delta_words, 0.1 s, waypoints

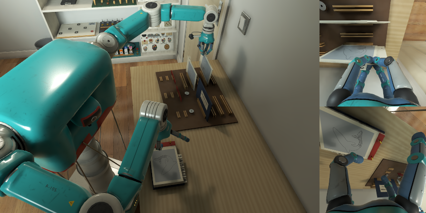R 12 653 439, 14 96 26, 22 -28 93, 60, tips 0 -35 117, 94 0 110, 0 38 120, -94 0 110. L 250 634 991, 0 100 0, -82 0 58, 3, tips 0 8 122, 8 0 123, 0 -9 123, -9 0 122. Base. Camera 1549, 0 74 67, 100 0 0

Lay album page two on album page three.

R right 4 up 55 near 26 tipaway 15 cw 22 tipright 5 open 64t500463506i501500498m500534504r499500498 L left 5 up 80 near 1 tipnear 1 close 3t500478484i468500472m500531472r531500473 B500500500
